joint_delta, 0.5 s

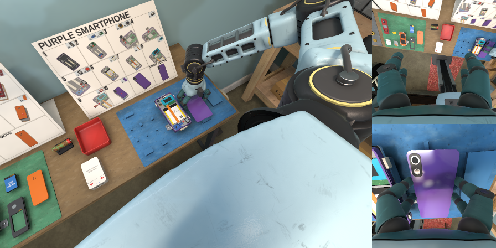R joints 77 70 -112 108 -107 60 -34, 391 -330 848, 0 -1 -100, -20 -98 1, 70, tips 19 -43 130, 19 43 129, -19 43 131, -19 -43 131. L joints 121 29 -88 67 -70 115 -47, 508 172 1317, 0 0 -100, 0 -100 0, 112, tips 19 66 131, 19 -66 131, -19 -66 131, -19 66 131. Torso joints 781. Base. Head -40 64. Camera 102 -44 1461, 33 -28 -90, -65 -76 0

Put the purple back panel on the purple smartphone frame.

R506507504508504510497485t500505500i500492499m500493500r500507500 B500500500 E500500
